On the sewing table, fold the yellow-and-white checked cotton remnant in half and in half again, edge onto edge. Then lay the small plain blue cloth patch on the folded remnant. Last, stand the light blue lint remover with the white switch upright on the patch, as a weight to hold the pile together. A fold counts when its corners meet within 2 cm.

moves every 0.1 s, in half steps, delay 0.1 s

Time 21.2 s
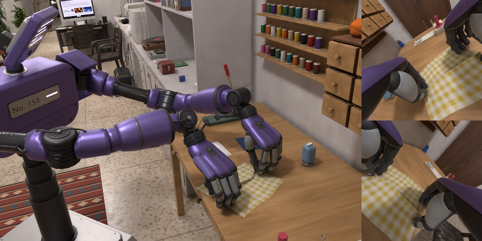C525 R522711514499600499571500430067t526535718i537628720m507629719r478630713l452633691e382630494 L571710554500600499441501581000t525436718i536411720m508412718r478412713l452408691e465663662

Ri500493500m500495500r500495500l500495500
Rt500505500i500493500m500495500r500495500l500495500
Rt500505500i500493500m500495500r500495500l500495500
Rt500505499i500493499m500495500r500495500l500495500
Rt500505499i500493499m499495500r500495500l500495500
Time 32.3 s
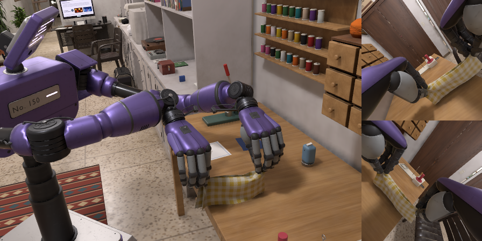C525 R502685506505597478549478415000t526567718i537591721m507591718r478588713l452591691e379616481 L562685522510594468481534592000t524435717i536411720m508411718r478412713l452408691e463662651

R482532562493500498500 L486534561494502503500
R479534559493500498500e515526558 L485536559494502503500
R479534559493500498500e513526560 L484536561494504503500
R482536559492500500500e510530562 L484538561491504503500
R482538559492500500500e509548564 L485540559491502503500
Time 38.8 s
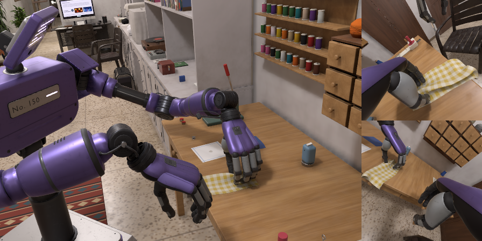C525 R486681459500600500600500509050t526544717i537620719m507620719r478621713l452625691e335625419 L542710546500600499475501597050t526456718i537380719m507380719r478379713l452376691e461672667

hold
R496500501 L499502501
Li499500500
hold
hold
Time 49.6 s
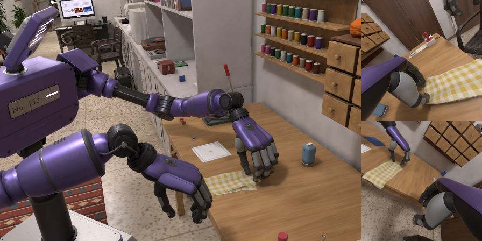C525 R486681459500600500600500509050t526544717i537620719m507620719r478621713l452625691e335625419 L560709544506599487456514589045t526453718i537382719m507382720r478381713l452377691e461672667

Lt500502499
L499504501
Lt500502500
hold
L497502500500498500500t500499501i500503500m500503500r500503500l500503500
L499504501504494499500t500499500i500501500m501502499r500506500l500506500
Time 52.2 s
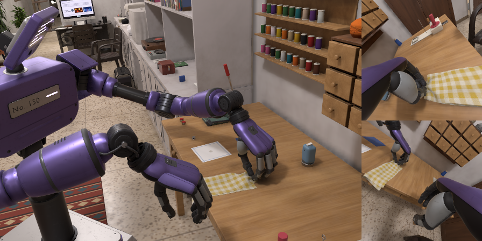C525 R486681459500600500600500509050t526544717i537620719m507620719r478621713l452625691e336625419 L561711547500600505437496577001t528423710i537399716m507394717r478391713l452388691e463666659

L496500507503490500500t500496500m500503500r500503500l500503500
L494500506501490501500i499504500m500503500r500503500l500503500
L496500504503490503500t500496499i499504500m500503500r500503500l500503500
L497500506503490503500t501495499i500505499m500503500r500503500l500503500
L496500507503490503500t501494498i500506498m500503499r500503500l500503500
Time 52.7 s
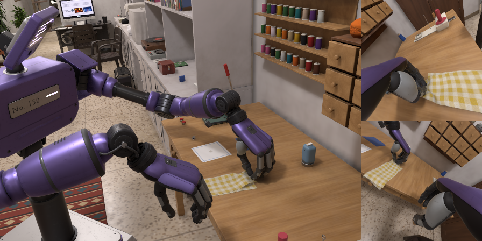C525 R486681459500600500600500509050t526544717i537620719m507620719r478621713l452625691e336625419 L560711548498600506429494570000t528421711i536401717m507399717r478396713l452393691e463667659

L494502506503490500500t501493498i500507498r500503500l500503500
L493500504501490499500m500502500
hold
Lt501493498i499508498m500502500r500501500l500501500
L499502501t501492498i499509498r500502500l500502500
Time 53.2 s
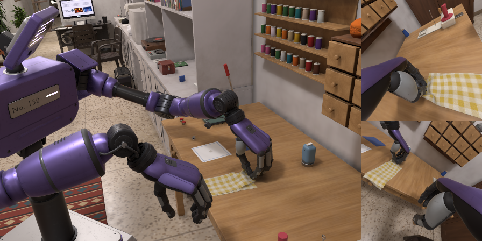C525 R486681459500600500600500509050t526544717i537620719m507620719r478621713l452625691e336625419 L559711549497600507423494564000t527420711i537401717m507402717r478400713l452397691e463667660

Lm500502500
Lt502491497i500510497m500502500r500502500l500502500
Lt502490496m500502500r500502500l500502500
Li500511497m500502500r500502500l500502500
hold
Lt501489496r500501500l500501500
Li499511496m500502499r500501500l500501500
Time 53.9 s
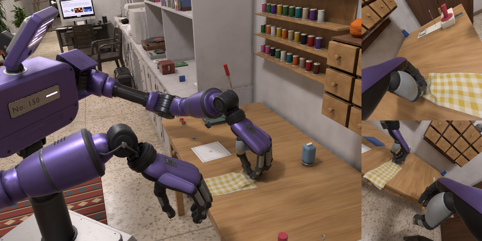C525 R486681459500600500600500509050t526544717i537620719m507620719r478621713l452625691e335625419 L559711550497600507423493564000t528421713i537403718m507406717r478404713l452401691e463667659

Lr500501500l500501500
L497498500t499519505i500493501m500490503r500491500l500491500
L501474496t499525505i499483501m500492501r500483500l500490500
L507448490500502500500t499529504i499479501m500484501r501486499l500481500
L502440493497510500500t500519501i500485500m500483501r500487500l501487500e512454466
L492454500497518500500t500510500i500495500r500491500l500489500e509468483
L487478510496522499500e503490497
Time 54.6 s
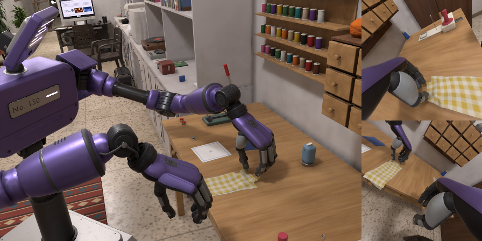C525 R486681459500600500600500509050t526544717i537620719m507620719r478621713l452625691e335625419 L560702548497600507426493566038t526450717i536383719m507389718r479388712l452383691e464662657

L484492512496522499500
L481494512494522500500l500499500
L479492512494524500500
L480494514496524501500
L483494511494522503500
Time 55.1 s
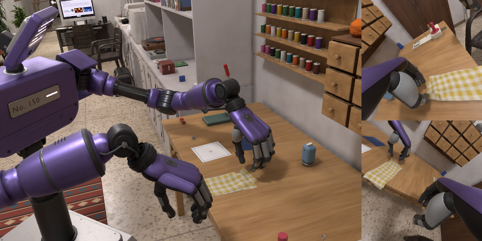C525 R486681459500600500600500509050t526544717i537620719m507620719r478621713l452625691e336625419 L557698551500600504442497581046t526454717i536382719m507382719r478381713l452378691e465663665

L484496510494520503500
L487498510496518501500
L489498508499512501500
L491498506500508503500
L494498503500504503500
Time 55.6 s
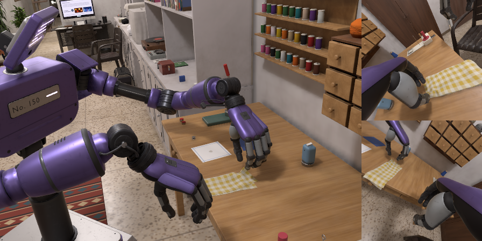C525 R486681459500600500600500509050t526544717i537620719m507620719r478621713l452625691e335625419 L553697553501600500457501590046t526454717i536382719m507382719r478381713l452378691e464665669

hold
hold
hold
L496510504500498500500
L497522508
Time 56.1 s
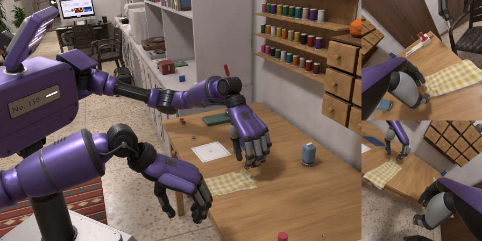C525 R486681459500600500600500509050t526544717i537620719m507620719r478621713l452625691e335625419 L553697553500600500459500591046t526454717i536382719m507382719r478381713l452378691e464664668

L497536511499496499500
L498540510497496500500
L496540507
L497532503500498500500
L497524503
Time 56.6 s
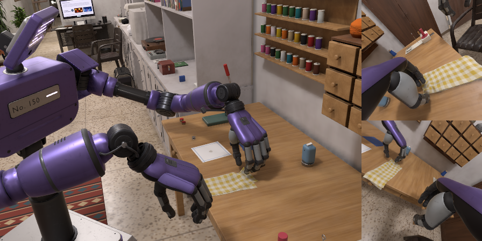C525 R486681459500600500600500509050t526544717i537620719m507620719r478621713l452625691e335625419 L553705555500600498457502590046t526454717i536382719m507382719r478381713l452378691e462670672

L497516500
L497508500
hold
hold
hold
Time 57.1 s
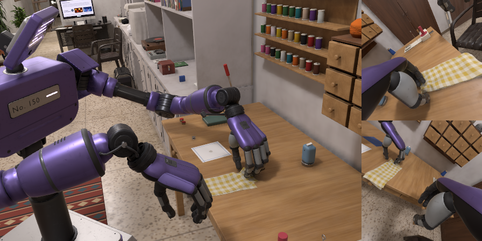C525 R486681459500600500600500509050t526544717i537620719m507620719r478621713l452625691e335625419 L553709555500600499456501590046t526454717i536382719m507382719r478381713l452378691e461671672

Lt500496500i500504500m500505500r500504500l500504500
Lr500505500l500505500
Lt500496500i500505500m500505500r500505500l500505500
Lt500496500i500505500m500505500r500505500l500505500
Li500505500m500505500r500505500l500505500
Lt500497500i500505500m500505500r500505500l500505500
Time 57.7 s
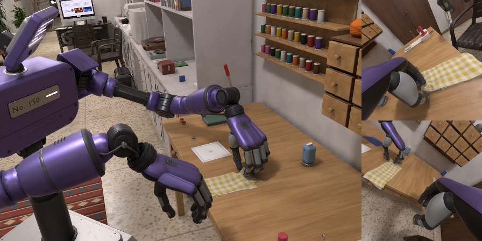C525 R486681459500600500600500509050t526544717i537620719m507620719r478621713l452625691e335625419 L553709556500600499456501590035t527449717i536388719m507388719r478387713l452384691e461671672

Lt500496500i500505500m500505500r500505500l500505500
Li500505500m500505500r500505500l500505500
Lt499496500i500505500m500506500r500505500l500505500
Lt499496500i501505500m500506500r500505500l500505500
Lt500496500i501505500m500506500r500505500l500505500
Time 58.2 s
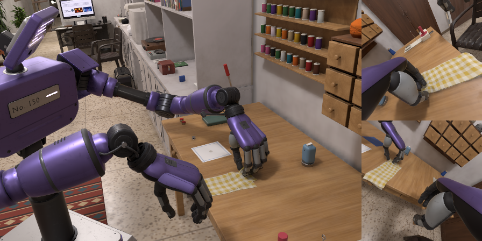C525 R486681459500600500600500509050t526544717i537620719m507620719r478621713l452625691e335625419 L553709556500600499456501590021t527444717i536396719m507397720r478396713l452393691e461671672

Lt500496500i500505500m500506500r500505500l500505500
Lt500496500i500506500m500506500r500505500l500505500
Lt500496500i500506500m500506500r500505500l500505500
Lt500495500i500506499m500506499r500505500l500505500
Lt500495500i500506499m500506499r500505500l500505500
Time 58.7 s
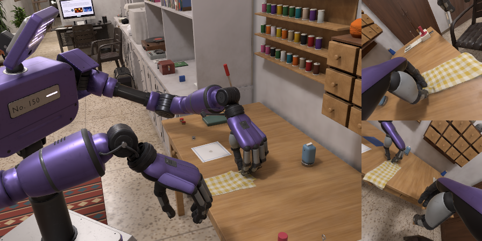C525 R486681459500600500600500509050t526544717i537620719m507620719r478621713l452625691e335625419 L553709556500600499456501590007t526438718i537404720m507406720r478404713l452401691e461671672

Lt500494500i500506500r500505500l500506500
Lt500493500r500505500
Lt500492499i499505499
Lt500494499
Lt501487496i499509497m500502499
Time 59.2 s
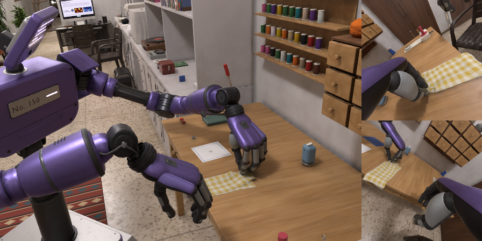C525 R486681459500600500600500509050t526544717i537620719m507620719r478621713l452625691e335625419 L553709556500600499456501590000t526434719i537408721m507412719r478411713l452408691e461671672

Lt502477492i499515495m500505498
Lt503469489i498519493m500507497
hold
hold
hold
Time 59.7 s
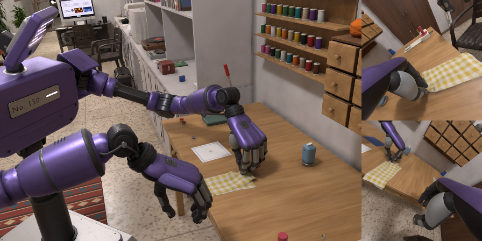C525 R486681459500600500600500509050t526544717i537620719m507620719r478621713l452625691e335625419 L553709556500600499456501590000t525430718i537408721m507417717r478412713l452408691e461671672

hold
hold
hold
hold
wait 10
L499486499
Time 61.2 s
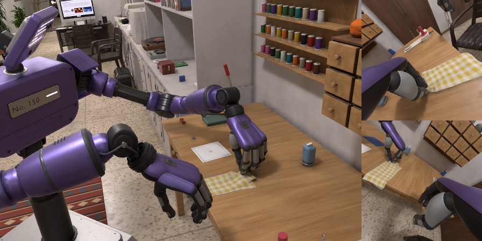C525 R486681459500600500600500509050t526544717i537620719m507620719r478621713l452625691e335625419 L553709556500600499456501590000t525430718i537408721m507417717r478412713l452408691e461671672

L499472496
L500456492
L500450492
L499454493
L499460493
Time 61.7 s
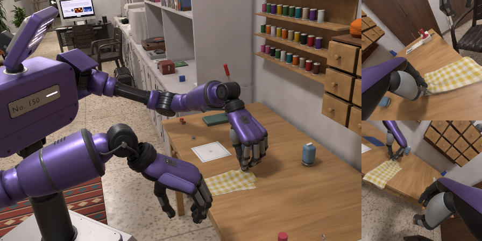C525 R486681459500600500600500509050t526544717i537620719m507620719r478621713l452625691e335625419 L553702554500600499456501590000t525428717i537407721m507417717r478412713l452408691e463668670

L499472496
L499478499
hold
L497496500
hold
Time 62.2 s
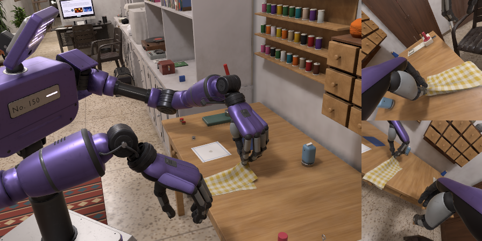C525 R486681459500600500600500509050t526544717i537620719m507620719r478621713l452625691e335625419 L554694553500600499456501590000t525427717i537406721m507415718r478412713l452408691e464664668

hold
hold
hold
hold
hold
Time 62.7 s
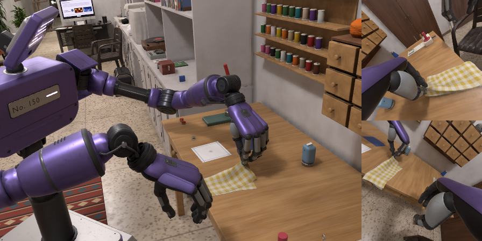C525 R486681459500600500600500509050t526544717i537620719m507620719r478621713l452625691e335625419 L553694553500600499456501590000t525426717i537406721m507415718r478412713l452408691e464664668

hold
hold
hold
hold
hold
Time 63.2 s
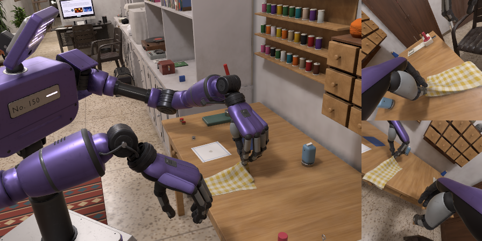C525 R486681459500600500600500509050t526544717i537620719m507620719r478621713l452625691e335625419 L553694553500600499456501590000t525426717i537406722m507415718r478412713l452408691e464664668

hold
hold
hold
hold
hold
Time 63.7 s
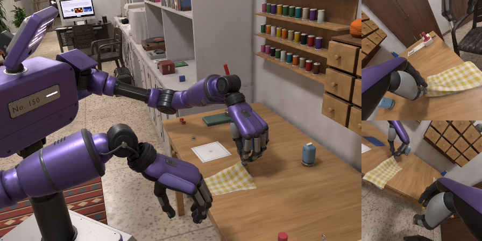C525 R486681459500600500600500509050t526544717i537620719m507620719r478621713l452625691e335625419 L553694553500600499456501590000t525426717i537406722m507415718r478412713l452408691e464664668

hold
hold
hold
hold
hold
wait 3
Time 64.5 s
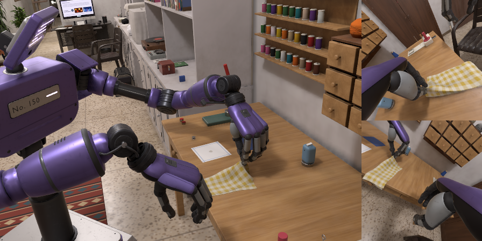C525 R486681459500600500600500509050t526544717i537620719m507620719r478621713l452625691e335625419 L553694553500600499456501590000t524427717i537406722m507415718r478412713l452408691e464664668

hold
hold
hold
hold
hold
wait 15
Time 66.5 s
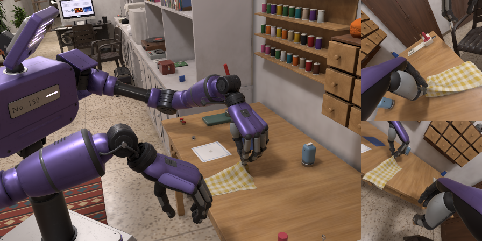C525 R486681459500600500600500509050t526544717i537620719m507620719r478621713l452625691e335625419 L553694553500600499456501590000t524427717i537406722m507415718r478412713l452408691e464664668

hold
L494478497501502496500
L490452493503506492500e510468476
L487426487506508486500
L485416487507510485500
L480412486507512485500
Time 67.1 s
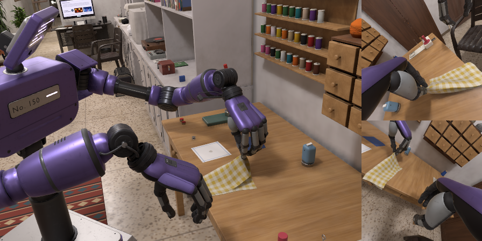C525 R486681459500600500600500509050t526544717i537620719m507620719r478621713l452625691e336625419 L552684552508600501460502591000t524427717i537406722m507415718r478412713l452408691e466660669

L482414487507512482500
L479414487506514483500
L476414490506518483500
L473414490506520483500
L470416490503522483500
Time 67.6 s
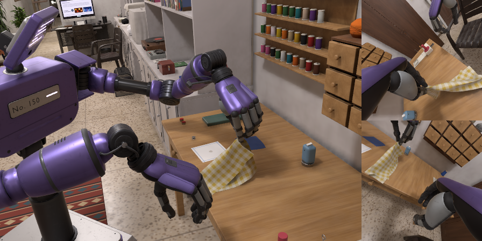C525 R486681459500600500600500509050t526544717i537620719m507620719r478621713l452625691e336625419 L549660549526596505473502596000t524427717i537406722m507415718r478412713l452408691e469650667

L469418491502524482500
L466420494502526482500
L465420495502528482500
L463422497503528483500
L465428498502528484500
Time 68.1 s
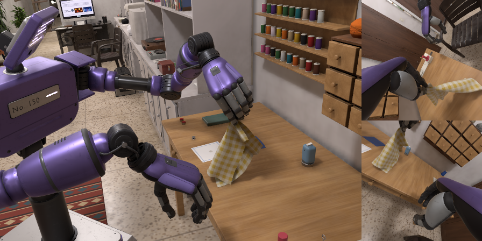C525 R486681459500600500600500509050t526544717i537620719m507620719r478621713l452625691e336625419 L541638546545589499497503600000t524427717i537406722m507415718r478412713l452408691e470643668

L466434499499530484500
L469442502499532487500e503480497
L470450504497532489500
L472458505497532491500
L473468507497534491500
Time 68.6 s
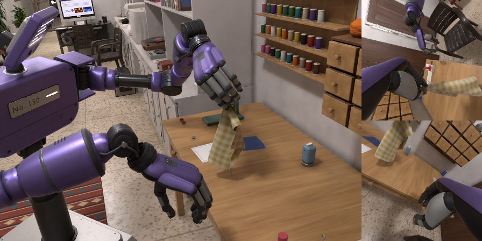C525 R486681459500600500600500509050t526544717i537620719m507620719r478621713l452625691e336625419 L534622546556581483526502597000t524427717i537406722m507415718r478412713l452408691e471637671

L476474507497534494500
L477482508496534496500
L480484508496532496500
L480486508497532497500
L480486508497534497500
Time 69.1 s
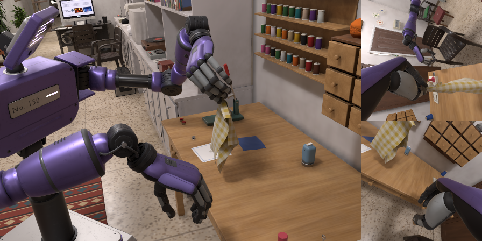C525 R486681459500600500600500509050t526544717i537620719m507620719r478621713l452625691e335625419 L528615546554575462555502583000t524427717i537406722m507415718r478412713l452408691e471638675

L479488507497534497500
L482490507499528496500
L484492504499522496500
L489494503500516497500
L491496503500512500500
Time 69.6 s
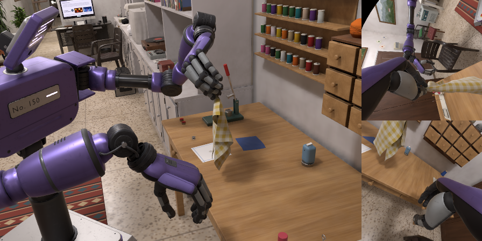C525 R486681459500600500600500509050t526544717i537620719m507620719r478621713l452625691e335625419 L522611547546570446576501565000t524427717i537406722m507415718r478412713l452408691e471639674

L496498501501506501500
hold
hold
hold
hold
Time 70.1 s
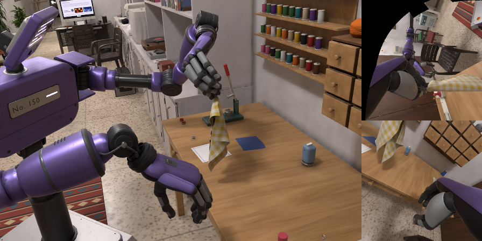C525 R486681459500600500600500509050t526544717i537620719m507620719r478621713l452625691e335625419 L522611547543571444579501562000t524427717i537406722m507415718r478412713l452408691e471638672

hold
hold
hold
hold
hold
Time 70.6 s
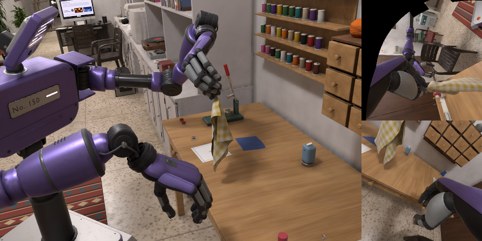C525 R486681459500600500600500509050t526544717i537620719m507620719r478621713l452625691e336625419 L522611547543571444579501562000t524427717i537406722m507415718r478412713l452408691e471637672

hold
hold
hold
hold
hold
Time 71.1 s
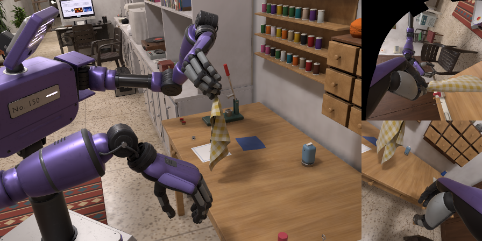C525 R486681459500600500600500509050t526544717i537620719m507620719r478621713l452625691e336625419 L522611547543571444579501562000t524427717i537406722m507415718r478412713l452408691e471637672

hold
hold
hold
hold
hold
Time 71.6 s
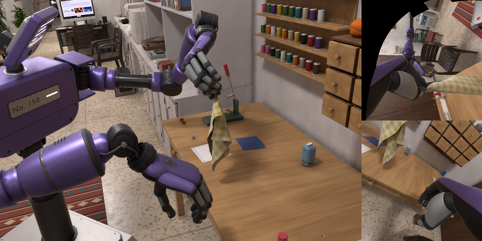C525 R486681459500600500600500509050t526544717i537620719m507620719r478621713l452625691e336625419 L522611547543571444579501562000t524427717i537406722m507415718r478412713l452408691e471637672

hold
hold
hold
hold
hold
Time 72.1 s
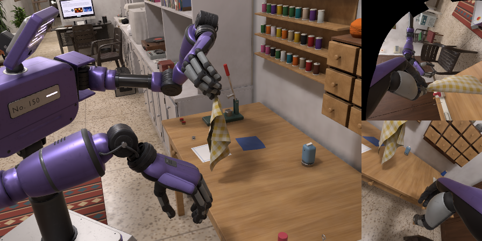C525 R486681459500600500600500509050t526544717i537620719m507620719r478621713l452625691e336625419 L522611547543571444579501562000t524427717i537406722m507415718r478412713l452408691e471637672

hold
hold
hold
hold
hold
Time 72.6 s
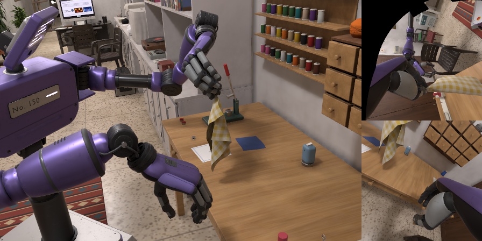C525 R486681459500600500600500509050t526544717i537620719m507620719r478621713l452625691e336625419 L522611547543571444579501562000t524427717i537406722m507415718r478412713l452408691e471637672

hold
hold
hold
hold
hold
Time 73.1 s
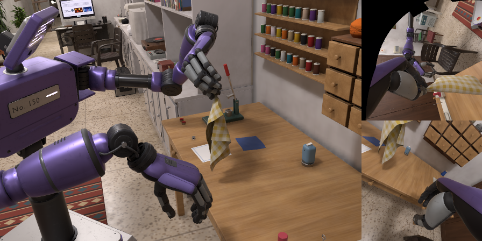C525 R486681459500600500600500509050t526544717i537620719m507620719r478621713l452625691e336625419 L522611547543571444579501562000t524427717i537406722m507415718r478412713l452408691e471637672

hold
hold
hold
hold
hold
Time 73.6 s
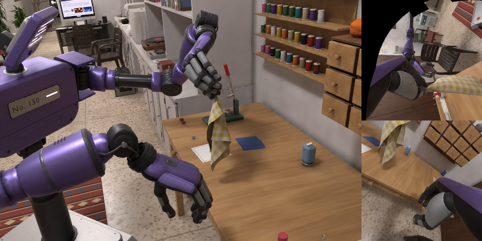C525 R486681459500600500600500509050t526544717i537620719m507620719r478621713l452625691e336625419 L522611547543571444579501562000t524427717i537406722m507415718r478412713l452408691e471637672

hold
hold
hold
hold
hold
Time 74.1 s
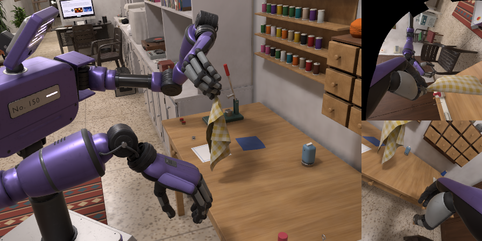C525 R486681459500600500600500509050t526544717i537620719m507620719r478621713l452625691e336625419 L522611547543571444579501562000t524427717i537406722m507415718r478412713l452408691e471637672

hold
hold
hold
hold
hold
hold
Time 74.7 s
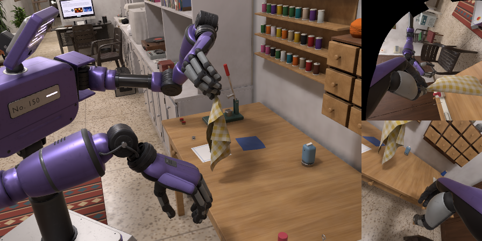C525 R486681459500600500600500509050t526544717i537620719m507620719r478621713l452625691e336625419 L522611547543571444579501562000t524427717i537406722m507415718r478412713l452408691e471637672

hold
hold
hold
hold
hold
hold
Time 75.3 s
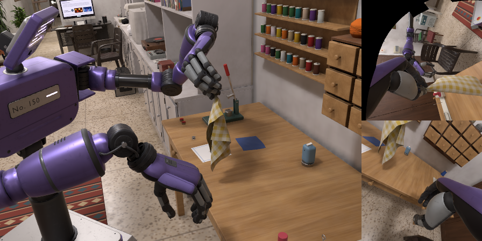C525 R486681459500600500600500509050t526544717i537620719m507620719r478621713l452625691e336625419 L522611547543571444579501562000t524427717i537406722m507415718r478412713l452408691e471637672

hold
hold
hold
hold
hold
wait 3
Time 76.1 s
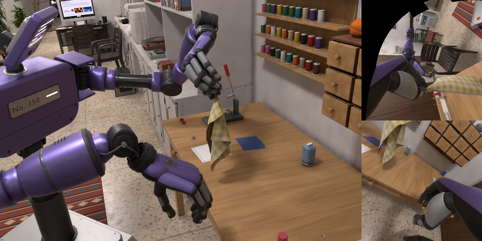C525 R486681459500600500600500509050t526544717i537620719m507620719r478621713l452625691e336625419 L522611547543571444579501562000t524427717i537406722m507415718r478412713l452408691e471637672

hold
hold
hold
hold
hold
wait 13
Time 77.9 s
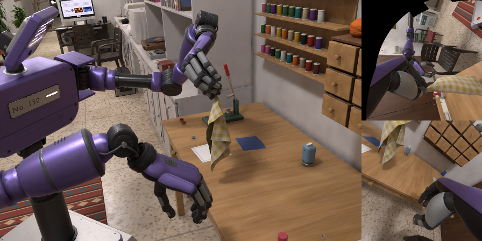C525 R486681459500600500600500509050t526544717i537620719m507620719r478621713l452625691e336625419 L522611547543571444579501562000t524427717i537406722m507415718r478412713l452408691e471637672

hold
hold
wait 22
R496496507507504496500
R496492515514510492500
R493490521521516488500
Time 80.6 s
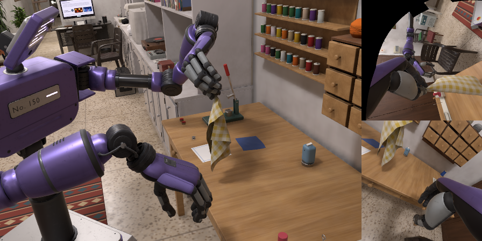C525 R486680460502600504600498507050t526544717i537620719m507620719r478621713l452625691e335626419 L522611547543571444579501562000t524427717i537406722m507415718r478412713l452408691e471637672

R494488525526518486500
R493488527527518485500
R492488530527516485500
R492488530530516485500e479542493
R492490530530518485500
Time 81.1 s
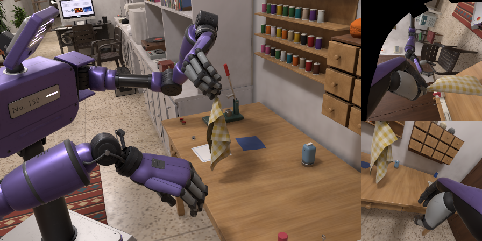C525 R486676469519595524598484488050t526544717i537620719m507620719r478621713l452625691e325634413 L522611547543571444579501562000t524427717i537406722m507415718r478412713l452408691e471637672

R494492531528518486500
R492492532528516486500
R492492532528516486500
R492494532530516485500
R494494534530516485500 L494498500499500499500
